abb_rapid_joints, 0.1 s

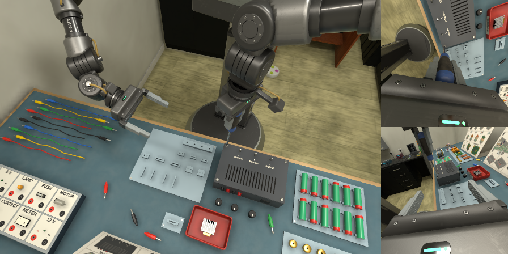R joints 80 40 -121 92 9 40 -114, 512 -86 167, -11 96 -25, 99 12 0, 110. L joints 112 17 -114 121 -65 9 82, 436 129 214, 1 0 -100, 95 -33 1, 29. Torso joints 779. Base. Camera 777 200 719, -45 -28 -85, -50 87 -2
T_ROB_R: MoveAbsJ [80.5,39.5,-120.8,91.5,9.5,40.2,-114.3], vmax, fine, tool0;
T_ROB_R: g_MoveTo 109.7;
T_ROB_L: MoveAbsJ [112.3,17.2,-114.3,121.1,-64.7,9.2,82.4], vmax, fine, tool0;
T_ROB_L: g_MoveTo 29.2;
Set_torso [778.9];
Set_base [0.0,0.0,0.0];

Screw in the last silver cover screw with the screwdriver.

T_ROB_R: MoveAbsJ [80.2,39.4,-120.8,91.2,9.6,40.4,-114.4], vmax, fine, tool0;
T_ROB_L: MoveAbsJ [112.5,17.0,-115.9,120.8,-62.9,9.2,56.5], vmax, fine, tool0;
T_ROB_L: g_MoveTo 0.1;
Set_torso [781.0];
